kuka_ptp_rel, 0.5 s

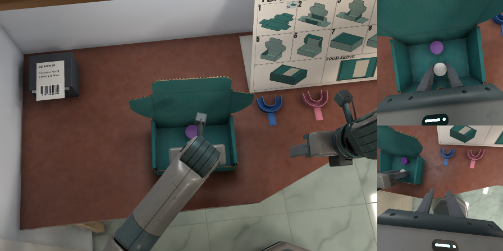R joints 71 32 -83 133 -118 93 -63, 474 -70 163, 23 14 -96, -31 -93 -20, 40. L joints 50 35 -68 107 47 -84 43, 605 149 26, 26 -10 -96, -35 -94 0, 38. Torso joints 834. Base. Camera 360 283 1072, 30 -14 -94, -42 -91 0

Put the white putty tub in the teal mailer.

R: PTP_REL {A1 -0.02, A2 0.40, A3 -0.27, A4 -7.58, A5 2.78, A6 -2.67, A7 -7.36}
L: PTP_REL {A1 0.13, A2 0.21, A3 0.13, A4 0.25, A5 0.30, A6 -0.21, A7 -0.04}
L: GRIP(49.3)
